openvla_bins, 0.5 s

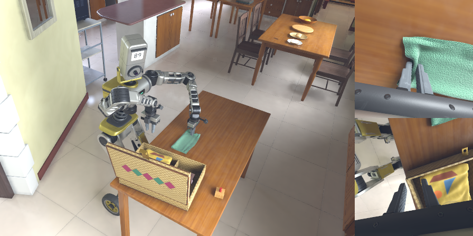R -169 72 1696, -8 80 60, 87 35 -35, 32. L 109 110 1993, -8 79 60, -49 50 -72, 11. Base. Camera 1287, 8 -80 -60

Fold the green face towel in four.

128 128 128 128 128 128 73 129 121 122 128 128 128 14 128 128 128
